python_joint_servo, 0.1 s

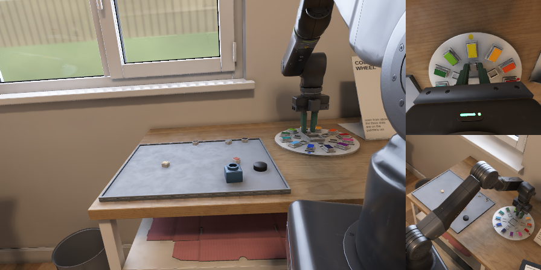R joints -7 71 50 0 59 -7, 739 22 29, 0 -1 -100, 25 -97 1, 21. Torso joints 473. Base. Camera -145 159 312, 91 27 -32, 26 -96 -7
arm.servo_j([-0.130, 1.238, 0.872, -0.008, 1.029, -0.114])
arm.gripper.move(0.021)
torso.move(0.473)
base.move(0.000, 0.000, 0.000)

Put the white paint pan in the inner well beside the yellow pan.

arm.gripper.move(0.030)
